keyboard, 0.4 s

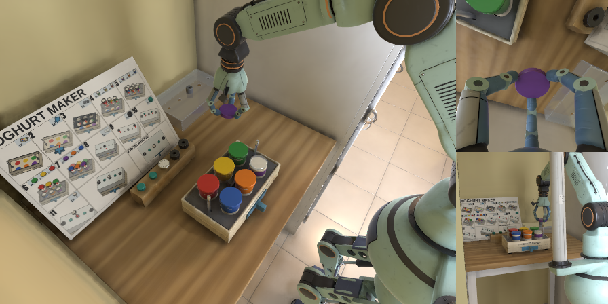R 24 562 621, -1 100 1, -74 -2 68, 50, tips 0 -32 146, 29 16 146, -29 16 146. Base. Camera 1527, 3 78 63, 100 -4 0

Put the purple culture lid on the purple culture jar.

> d40 r25 s84 e4 x15
